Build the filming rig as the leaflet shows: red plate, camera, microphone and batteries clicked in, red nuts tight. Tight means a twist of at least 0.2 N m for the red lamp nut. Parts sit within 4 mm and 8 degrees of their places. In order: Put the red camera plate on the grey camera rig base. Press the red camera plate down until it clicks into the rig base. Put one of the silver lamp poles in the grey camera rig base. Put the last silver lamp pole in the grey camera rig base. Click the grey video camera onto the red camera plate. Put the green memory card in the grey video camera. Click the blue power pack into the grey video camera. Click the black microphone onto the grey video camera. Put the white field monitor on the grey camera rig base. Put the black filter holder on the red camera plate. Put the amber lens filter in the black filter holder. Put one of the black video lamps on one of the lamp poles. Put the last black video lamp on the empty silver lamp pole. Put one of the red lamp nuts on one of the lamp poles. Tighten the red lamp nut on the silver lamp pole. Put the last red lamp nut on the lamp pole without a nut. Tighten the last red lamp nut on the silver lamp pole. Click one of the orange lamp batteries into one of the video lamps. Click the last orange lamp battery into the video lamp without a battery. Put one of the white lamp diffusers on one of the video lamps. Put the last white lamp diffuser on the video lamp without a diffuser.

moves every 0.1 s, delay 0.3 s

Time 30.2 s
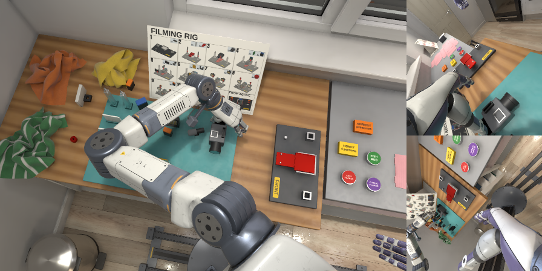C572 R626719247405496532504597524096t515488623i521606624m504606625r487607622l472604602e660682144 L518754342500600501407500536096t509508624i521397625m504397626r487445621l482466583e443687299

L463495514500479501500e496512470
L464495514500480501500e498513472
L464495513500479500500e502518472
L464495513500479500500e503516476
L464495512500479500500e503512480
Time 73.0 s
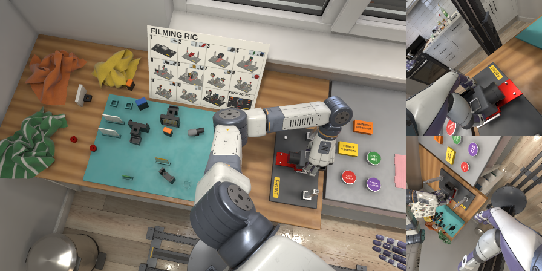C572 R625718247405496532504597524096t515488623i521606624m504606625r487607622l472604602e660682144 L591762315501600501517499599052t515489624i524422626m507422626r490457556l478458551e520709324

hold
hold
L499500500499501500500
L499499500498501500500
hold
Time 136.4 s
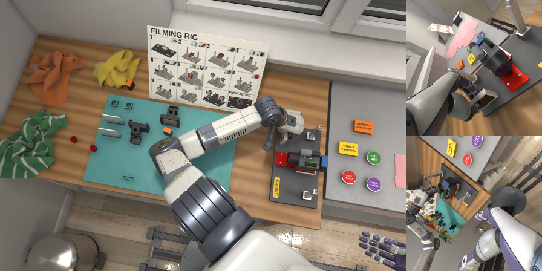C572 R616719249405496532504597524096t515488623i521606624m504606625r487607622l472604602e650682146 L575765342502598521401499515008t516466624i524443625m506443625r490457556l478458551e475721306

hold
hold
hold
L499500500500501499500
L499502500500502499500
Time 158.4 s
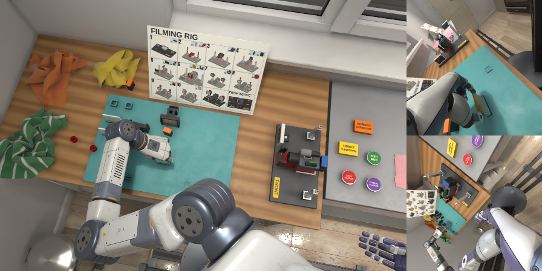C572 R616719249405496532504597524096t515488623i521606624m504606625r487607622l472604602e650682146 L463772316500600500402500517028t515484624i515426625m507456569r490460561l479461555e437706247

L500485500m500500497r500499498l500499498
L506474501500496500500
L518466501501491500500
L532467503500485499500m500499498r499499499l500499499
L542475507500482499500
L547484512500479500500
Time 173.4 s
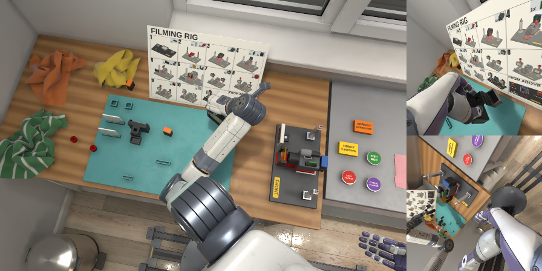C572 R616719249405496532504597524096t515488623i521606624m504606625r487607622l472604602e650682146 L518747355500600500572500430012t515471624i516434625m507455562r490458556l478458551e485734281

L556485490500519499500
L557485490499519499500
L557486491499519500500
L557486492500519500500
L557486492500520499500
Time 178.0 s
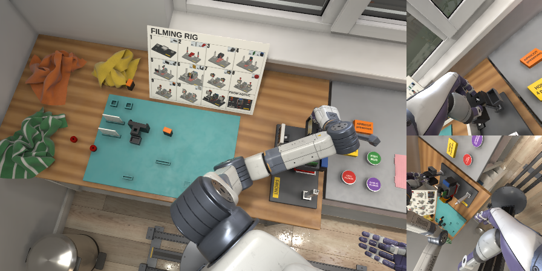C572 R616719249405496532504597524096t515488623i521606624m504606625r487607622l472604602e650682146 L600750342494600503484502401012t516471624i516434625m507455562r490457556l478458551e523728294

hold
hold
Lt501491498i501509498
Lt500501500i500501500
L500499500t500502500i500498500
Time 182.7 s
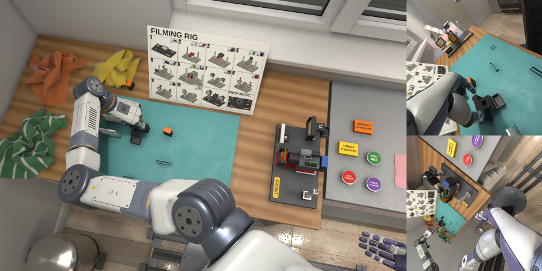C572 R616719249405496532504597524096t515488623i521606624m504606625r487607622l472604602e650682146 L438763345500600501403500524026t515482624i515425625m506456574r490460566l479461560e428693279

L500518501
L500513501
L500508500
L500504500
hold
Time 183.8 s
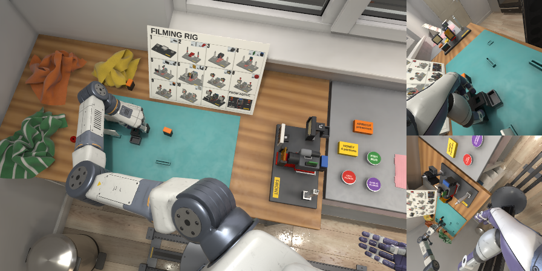C572 R616719249405496532504597524096t515488623i521606624m504606625r487607622l472604602e650682146 L438771345500600500403500524026t515481624i515425625m506456574r490460566l479461560e431697281

Li500504500
Lt500496500i500504500
Lt500496500i500504500
Lt500496500i500504500
Lt500498499i500503499
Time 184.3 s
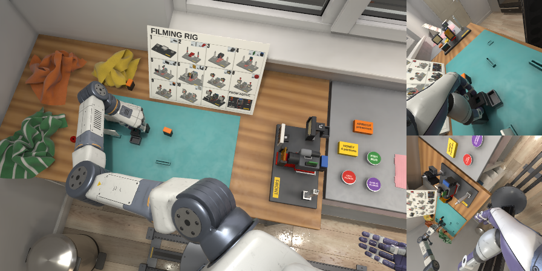C572 R616719249405496532504597524096t515488623i521606624m504606625r487607622l472604602e650682146 L438771345500600500403500524016t515475624i516432625m507456574r490460566l479461560e431697281

Lt501490497i501510497m500500498r500500498l500500498
Lt501483495i502516495m500500497r500500497l500500497
Lt501480494i502518494m500500497l501500497
Lm500500497r500500497l501499497
Li503518494m500500497r500500497
Lm500500497l500500498
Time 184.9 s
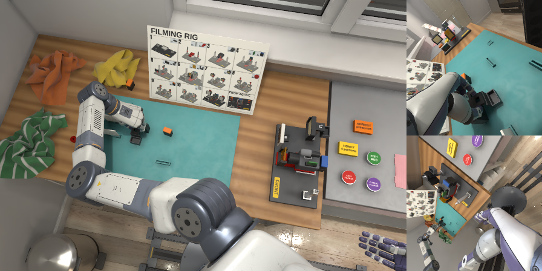C572 R616719249405496532504597524096t515488623i521606624m504606625r487607622l472604602e650682146 L438771345500600500403500524012t515472624i515435625m507456571r490460563l479461557e431697281

Lm500500497r500500497l500500498
hold
L500499500m500500497r500499497l500499498
L500495500
L501488500m500500497l500499498
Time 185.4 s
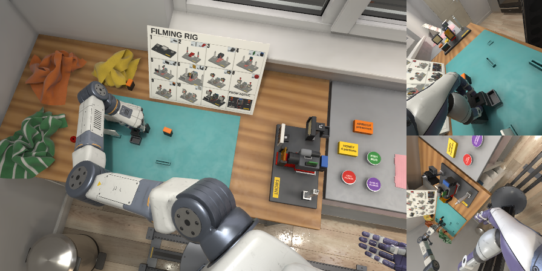C572 R616719249405496532504597524096t515488623i521606624m504606625r487607622l472604602e650682146 L438771345500600500403500524012t515472624i515435625m507456567r491460559l479460554e431697281

L509474501500498500500m500499498r499499499
L520463502500496500500e491489487
L536463507500492500500e493492488
L548474511500489500500m500500499r500499499l500499500e499500493
L557482515500487499500e503507498
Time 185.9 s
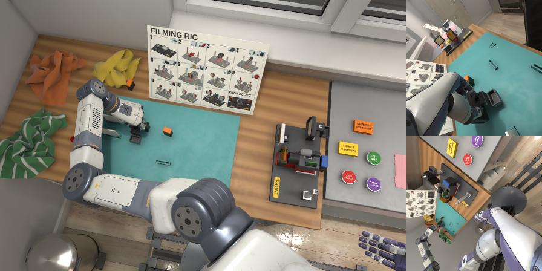C572 R616719249405496532504597524096t515488623i521606624m504606625r487607622l472604602e650682146 L440765346500600500402500522012t515472624i515435625m507455563r490459557l479459551e430695280

L560484516500487499500e505508502
L560484515500487499500e506507506
L560483515500487500500
L560484515501486500500
L560485515501486500500
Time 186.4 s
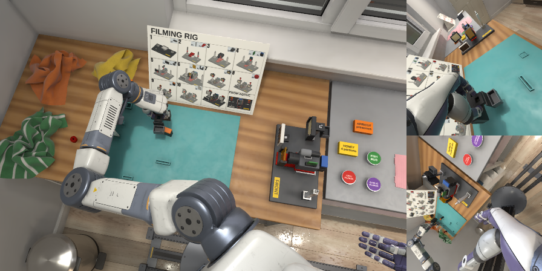C572 R616719249405496532504597524096t515488623i521606624m504606625r487607622l472604602e650682146 L467753352500600499400500502012t515472624i515435625m507455562r490458556l478458551e430695278

L560484515500486499500
L560484516500487499500
L559484515500487499500
L560485514501487499500
L560485514501486500500
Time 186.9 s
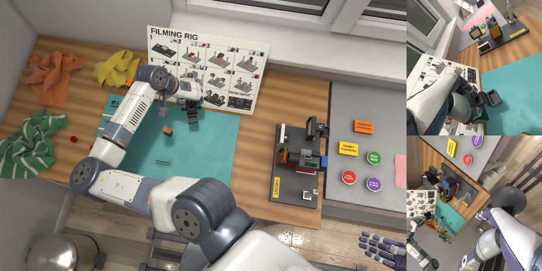C572 R616719249405496532504597524096t515488623i521606624m504606625r487607622l472604602e650682146 L492746359499600500402499481012t515472624i515435625m507455562r490458556l478458551e433697284

L560486515500486500500
L560485515500486499500
L560486514500487499500
L560485511501487499500
L559484508500486500500
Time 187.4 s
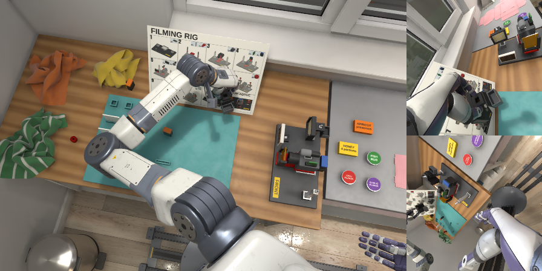C572 R616719249405496532504597524096t515488623i521606624m504606625r487607622l472604602e650682146 L524738367499600499409499458012t515472624i515435625m507455562r490458556l478458551e442697304

L559485503500486500500
L561485500500486500500
L560486495501487500500
L559485489501487499500
L557486479500487499500t503481495r500499499
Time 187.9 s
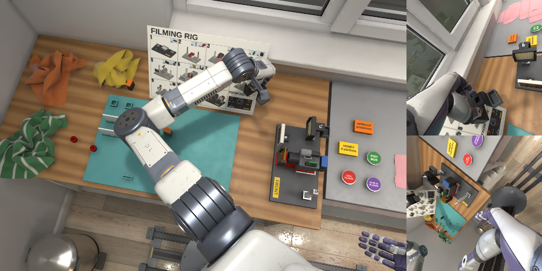C572 R616719249405496532504597524096t515488623i521606624m504606625r487607622l472604602e650682146 L552731371499600499421499439012t515472624i515435625m507455562r490458556l478458551e462700320

L554487470500486499500
L547489460500486500500
L539491452501487500500
L527494444500487500500
L518497440500487500500
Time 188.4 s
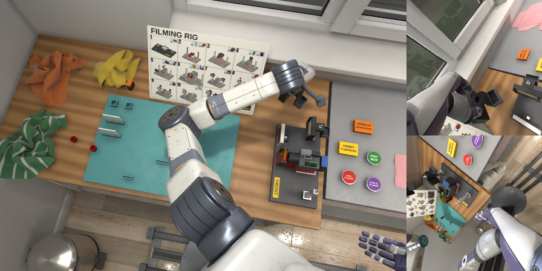C572 R616719249405496532504597524096t515488623i521606624m504606625r487607622l472604602e650682146 L577726363500600499435500424012t516472624i515435625m507455562r490457556l478458551e484708324

L510499437500487500500
L506499438500488501500
L503499452500490501500
L502500468499493501500
L502500477499496500500e511502497
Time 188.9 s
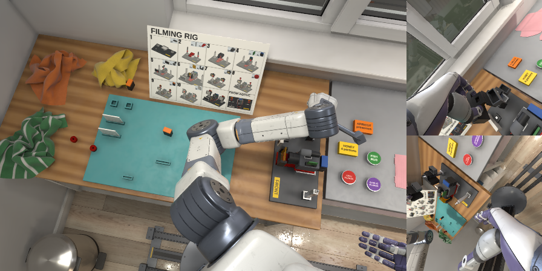C572 R616719249405496532504597524096t515488623i521606624m504606625r487607622l472604602e650682146 L588723335501600500453501412012t516472624i515435625m507455562r490457556l478458551e503717318

L505499477499498499500e505474531
L503500479500497500500e502446558
L499501481500495501500e506434561
L498502475499493501500e520432549
L501500467498492501500e536429538
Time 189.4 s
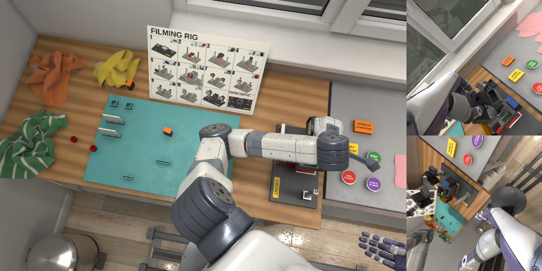C572 R616719249405496532504597524096t515488623i521606624m504606625r487607622l472604602e650682146 L591723319502600501462501408012t516472624i515435625m507455562r490457556l478458551e511712323

L502499461498491501500e549428525
L503501453499490501500e560433510
L502503445499489501500e571440492
L501510449499491501500e565456481
L501518461499494501500e548475479
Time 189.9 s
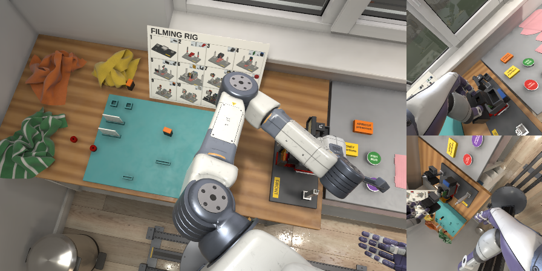C572 R616719249405496532504597524096t515488623i521606624m504606625r487607622l472604602e650682146 L591723305501600500473501404012t516472624i515435625m507455562r490457556l478458551e522686338

L500522477499497501500t501481494e528489485
L499518492e514494491
L499511499e505496497
hold
hold
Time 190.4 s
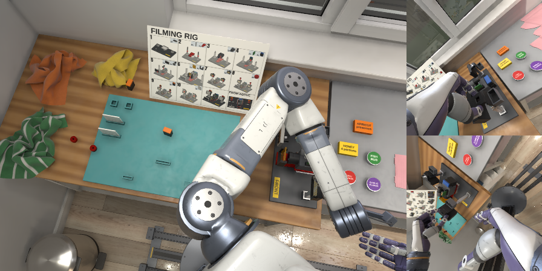C572 R616719249405496532504597524096t515488623i521606624m504606625r487607622l472604602e650682146 L591731286501600500484500401012t516472624i515435625m507455562r490457556l478458551e549667332

hold
hold
L500501500501500503500
L501503501501501505500e507494496
L501504501501501506500e510489494
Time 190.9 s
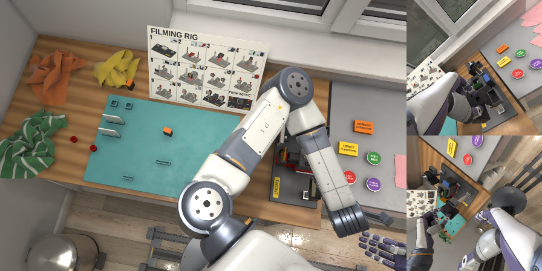C572 R616719249405496532504597524096t515488623i521606624m504606625r487607622l472604602e650682146 L591732287500600500484500401012t516472624i515435625m507455562r490457556l478458551e549667332

L502504501501501506500e510486495
L501504499
L501506499
L500514500
L499521501
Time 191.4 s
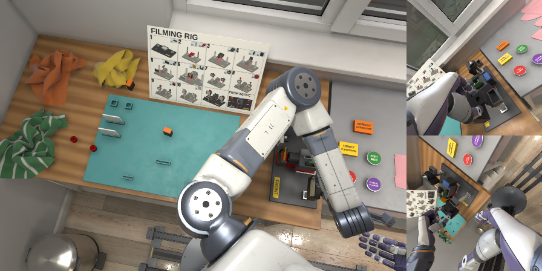C572 R616719249405496532504597524096t515488623i521606624m504606625r487607622l472604602e650682146 L591734287492600501483500401012t516472624i515435625m507455562r490457556l478458551e552664331

L499524501
L500522501501500500500
L500514500
L500506500
hold
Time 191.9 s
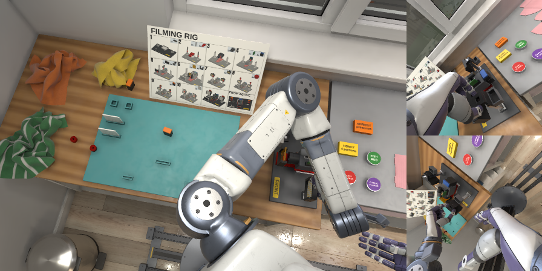C572 R616719249405496532504597524096t515488623i521606624m504606625r487607622l472604602e650682146 L591742287492600501483500402012t516472624i515435625m507455562r490457556l478458551e553667329

hold
L500499500
L500500500
L501502500
L501505500
L500507500
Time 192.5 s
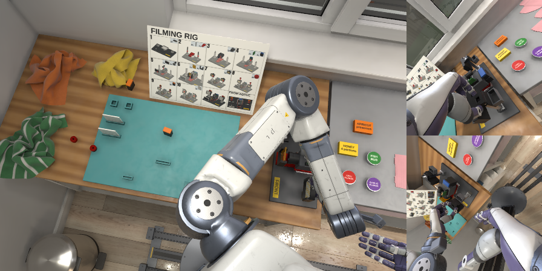C572 R616719249405496532504597524096t515488623i521606624m504606625r487607622l472604602e650682146 L591745287492600502483501402012t516472624i515435625m507455562r490457556l478458551e553670329

L499507500
L499506500
L500505500e502499499
L500506500
L500506500
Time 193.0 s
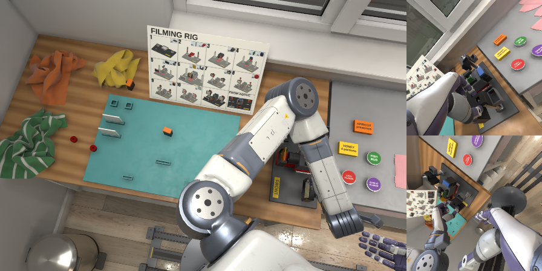C572 R616719249405496532504597524096t515488623i521606624m504606625r487607622l472604602e650682146 L591748287492600502483501402012t516472624i515435625m507455562r490457556l478458551e553671328

L500506500
L500505500
L500506500t500481494
hold
L500502500
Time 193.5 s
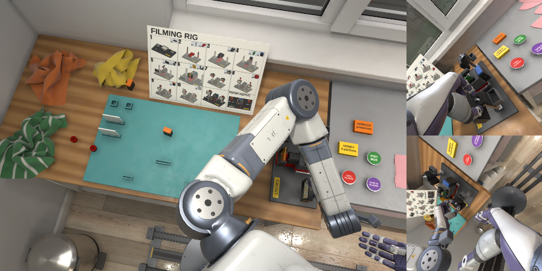C572 R616719249405496532504597524096t515488623i521606624m504606625r487607622l472604602e650682146 L591750287492600502483501402012t516472624i515435625m507455562r490457556l478458551e553672328

hold
hold
Lt501491498i501510498
L500499501t501500500i500501500
L500498500t500502500i500498500
L500496500t500504500i500496500
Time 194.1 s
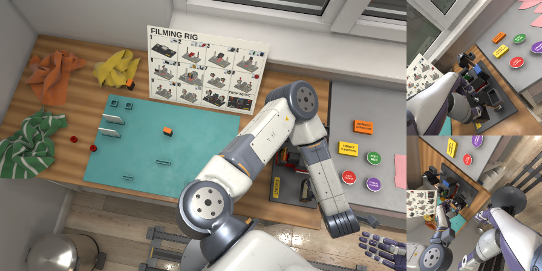C572 R616719249405496532504597524096t515488623i521606624m504606625r487607622l472604602e650682146 L591751287492600502483501402012t514472624i515435625m507455562r490457556l478458551e553673327

L500491499t500508500i500492500m500501503r500501502l500501501
L498485501m500502507r500504503l500500503
L488483513t500504500i500496500m500501509r500502506l500501504
L476485527r500501504l501503504e472482525
L467490542500499499500m499500505r500500503l501502505e458480532
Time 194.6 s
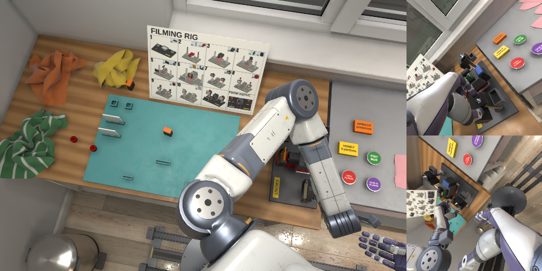C572 R616719249405496532504597524096t515488623i521606624m504606625r487607622l472604602e650682146 L591748287492600502483501402023t514480624i515427625m507456566r490459557l478459552e553671328

L465496549500498499500t501500500r500500502e450482532
L465500552500497500500r500500502e445483530
L465501551r500500502l500500502e443483525
L463502549500498500500r500500502e439484521
L461502548500497500500r500500502e436485517
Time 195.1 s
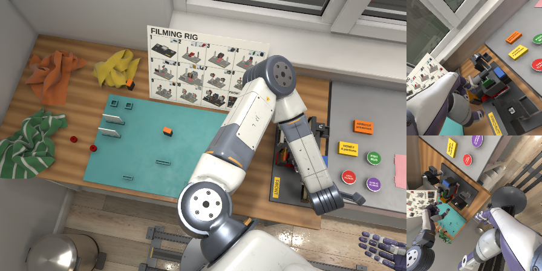C572 R616719249405496532504597524096t515488623i521606624m504606625r487607622l472604602e650682146 L579744303493600502484501401025t515481624i515426625m506457574r490460563l479461558e539665338

L457503546m500499501r500500502e428493512
L455502544500497499500e423499505
L451503539500497499500e418506497
L447504534500497499500e417506489
L445503529501497500500e419503483
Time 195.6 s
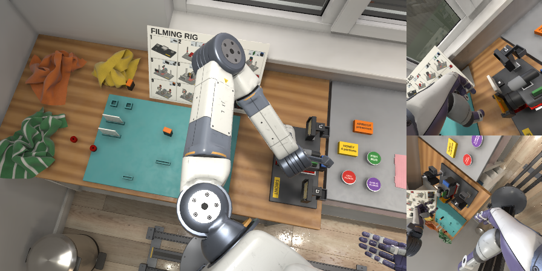C572 R616719249405496532504597524096t515488623i521606624m504606625r487607622l472604602e650682146 L558745328493600501488500401025t515481624i515425625m506457574r490460566l478461560e501658348

L444501527501497500500
L445500522501497499500
L443501518500497499500
L440503512500497499500
L438504508500497500500
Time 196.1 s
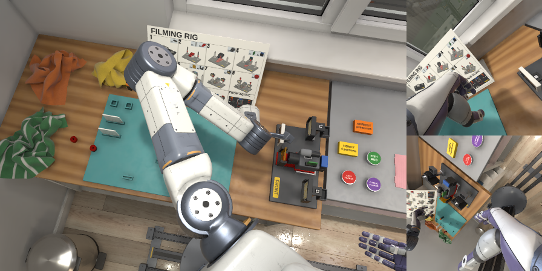C572 R616719249405496532504597524096t515488623i521606624m504606625r487607622l472604602e650682146 L534746341493600501493501400025t515481624i515425625m506456575r490460566l478461560e470659342

L437504504500497500500
L438503502500497499500
L439504500500497499500
L439504498501497500500
L440504494501497500500
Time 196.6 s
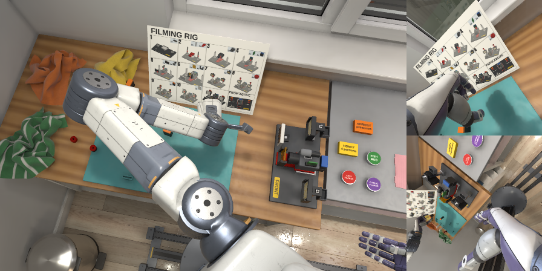C572 R616719249405496532504597524096t515488623i521606624m504606625r487607622l472604602e650682146 L502748346495600500498500400025t515481624i515425625m506456575r490460566l478461560e435653317

L439503492500497500500
L438504491500497499500
L439505492500497499500
L438506491500497499500
L439505490500497500500
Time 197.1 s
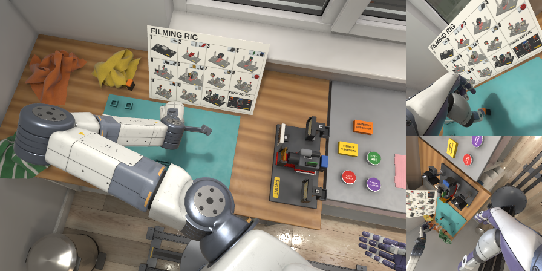C572 R616719249405496532504597524096t515488623i521606624m504606625r487607622l472604602e650682146 L476749343495600501503501400025t515481624i515425625m506456575r490460566l478461560e424645297

L438505490500497500500
L440506490500497500500
L440506492500497499500
L440506492500497499500
L440506495500497499500
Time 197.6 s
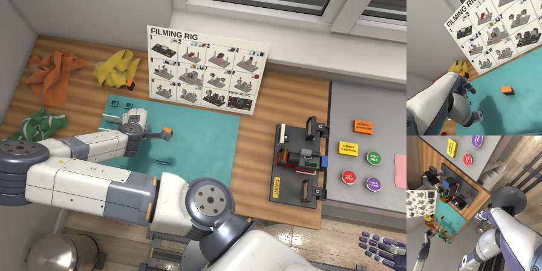C572 R616719249405496532504597524096t515488623i521606624m504606625r487607622l472604602e650682146 L446752339496600501507501400025t515481624i515425625m506456575r490460566l478461560e419638277

L438507497500497500500
L439507499501497500500
L438507500501497500500
L440506502500497500500
L440506505500497500500
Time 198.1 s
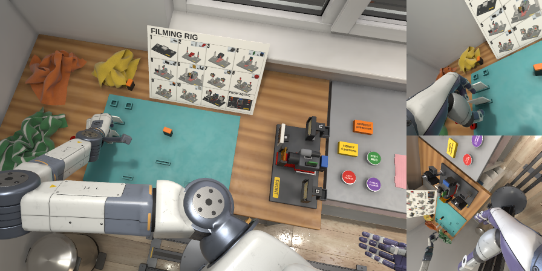C572 R616719249405496532504597524096t515488623i521606624m504606625r487607622l472604602e650682146 L414755335497600501513501401025t515481624i515425625m506456575r490460566l478461560e417642262

L440506507500497500500
L441506509500497500500
L449509509e501530513
L461514508
L477516504
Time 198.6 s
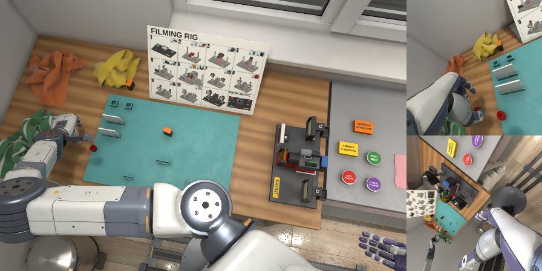C572 R616719249405496532504597524096t515488623i521606624m504606625r487607622l472604602e650682146 L385759337498600501517501401025t515481624i515425625m506456575r490460566l478461560e416652264

L490514502
hold
L500503500
hold
hold
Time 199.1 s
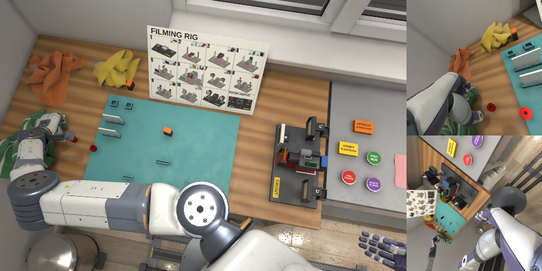C572 R616719249405496532504597524096t515488623i521606624m504606625r487607622l472604602e650682146 L375765339498600500518501402025t515481624i515425625m506456575r490460566l478461560e417663268

hold
Lt500503501i500496501m500500504
Lt500513502i502487502m499498520
Lt500523500i506476500m499477541
Lt500526498i505477498m499444544
Lt500519497i506483497m501446528
Lm501460508
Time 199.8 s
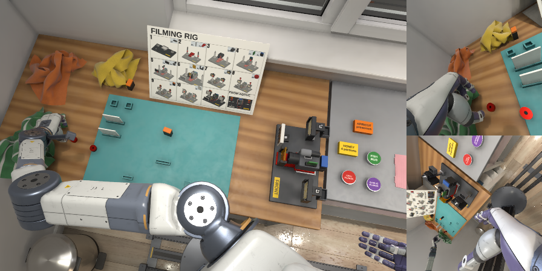C572 R616719249405496532504597524096t515488623i521606624m504606625r487607622l472604602e650682146 L375765339498600500518501402032t515485625i516420627m506457581r490460566l478461560e417664268

Lm501484500
hold
hold
hold
L500511499500500499500t500488501i500511501m500509500
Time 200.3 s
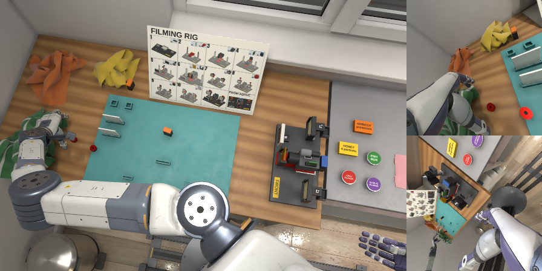C572 R616719249405496532504597524096t515488623i521606624m504606625r487607622l472604602e650682146 L375765339498600501518501402096t515512623i523394624m506395625r490460566l478461560e417664268

L500522499t500484501i500515501m500512500
L500529499500500498500t500486500i500513500m500512500
L500530500t500488500i500511500m500512500
L500529500t500486500i500512500m500512500
L500528500t500486500i500513500m500512500
L500523499t500488500i500512500m500512500
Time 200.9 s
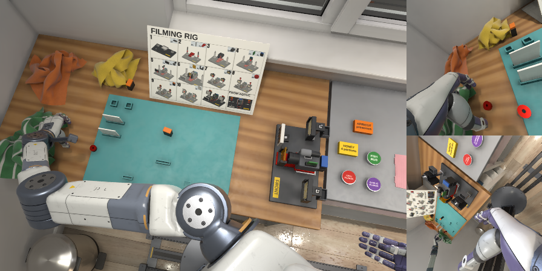C572 R616719249405496532504597524096t515488623i521606624m504606625r487607622l472604602e650682146 L375771339499600501518501402075t515497624i523409625m506406625r490460566l478461560e419670269

L501516500t500498500i500505500m500511500
L500508501t500498500i500504500m501505500
Lt500498500m501503500
Li500503500l500500499
Li500501500l501500500
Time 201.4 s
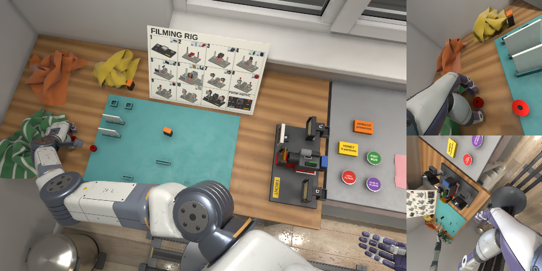C572 R616719249405496532504597524096t515488623i521606624m504606625r487607622l472604602e650682146 L375783339500600501518501402041t515481624i523426625m506424625r490460566l478461560e423685271

Lt500495499i500503499m499503499r500500499l501500499
Lt500496500i500505500m500505500r499500500l501500500
Lt500496500r499500500
Lm500504501r500500501
Lt500497500i500505500m500505500
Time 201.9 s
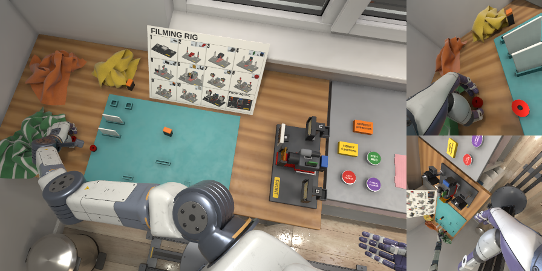C572 R616719249405496532504597524096t515488623i521606624m504606625r487607622l472604602e650682146 L375784339500600501518501402031t515476624i523430625m506429625r490460566l479461559e424686272

Lt500497500m500505500
Lt500496500i500505500m500506500
Lt500496500i500505500m500505500
Lt500501500i501500500m500503500
Lt500494499i500502499m500502499r500500499
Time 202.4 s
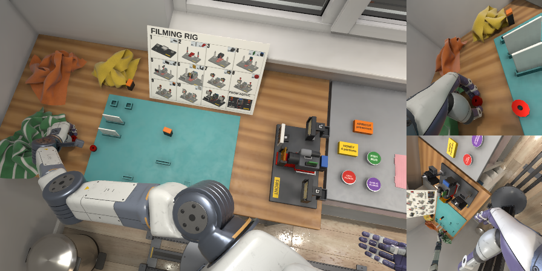C572 R616719249405496532504597524096t515488623i521606624m504606625r487607622l472604602e650682146 L375784339500600501518501402022t515473624i523436625m507436625r490460566l479461559e424686272

Lt501487496i499505498m499505497r500500497l500500498
Lt501484496i499507498l500500497
Lt501489497i499505498r500500497
Lt501489497i499507498m500506498r500500497l501500497
Lt501488497r500500497
